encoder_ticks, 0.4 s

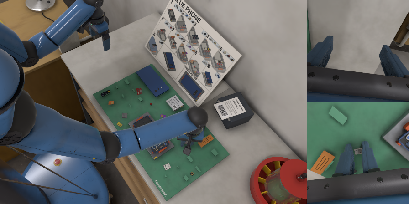R joints 17 21 72 0 -93 -63, 541 -353 22, 0 0 -100, -73 69 0, 20. L joints 0 16 99 0 -114 0, 520 215 131, 1 0 -100, 0 100 0, 94. Torso joints 780. Base. Camera 125 -563 1069, 35 36 -86, 78 -63 6
2237,2283,2866,2047,993,1330,20,2047,2226,3178,2046,749,2048,94,780,0,0,2048

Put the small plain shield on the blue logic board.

2237,2283,2861,2047,1000,1330,20,2047,2226,3178,2046,749,2048,94,780,0,0,2048
